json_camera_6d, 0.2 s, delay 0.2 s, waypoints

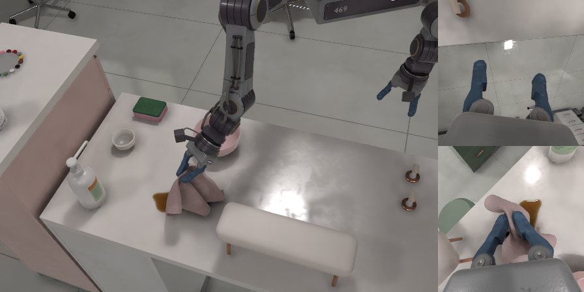R -88 75 1118, -58 77 28, -57 -62 53, 5. L 461 -111 1147, -9 63 77, -79 -52 33, 72. Base. Camera 1804, -9 -61 -79
{"right": {"position": [-0.088, 0.075, 1.118], "rotation": [-0.584, -0.148, -0.798, -0.571, -0.623, 0.534], "gripper": 0.005}, "left": {"position": [0.461, -0.111, 1.147], "rotation": [-0.612, 0.579, -0.539, -0.786, -0.521, 0.332], "gripper": 0.072}, "base": [0.000, 0.000, 0.000]}

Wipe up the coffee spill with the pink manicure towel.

{"right": {"position": [-0.112, 0.119, 1.175], "rotation": [-0.586, -0.156, -0.795, -0.563, -0.627, 0.538], "gripper": 0.000}, "left": {"position": [0.461, -0.112, 1.147], "rotation": [-0.612, 0.580, -0.538, -0.786, -0.522, 0.331], "gripper": 0.072}, "base": [0.000, 0.000, 0.001]}
